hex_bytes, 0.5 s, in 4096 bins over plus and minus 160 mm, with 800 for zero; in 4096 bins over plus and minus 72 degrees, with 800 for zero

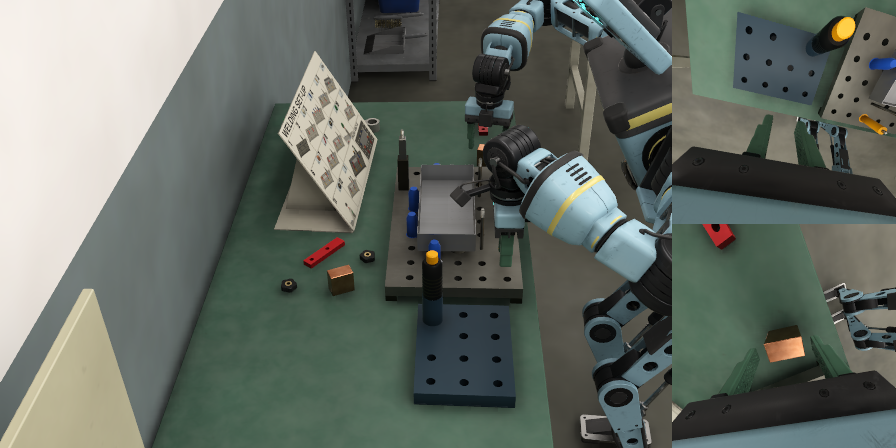R 303 1108 1824, 0 100 0, 94 0 -35, 72. L 231 928 1162, -1 100 0, 11 0 99, 31. Base. Camera 1165, -4 59 81, 100 7 0

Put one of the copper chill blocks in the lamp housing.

8008007F2800800800A1F800800800800800800B6C800800800
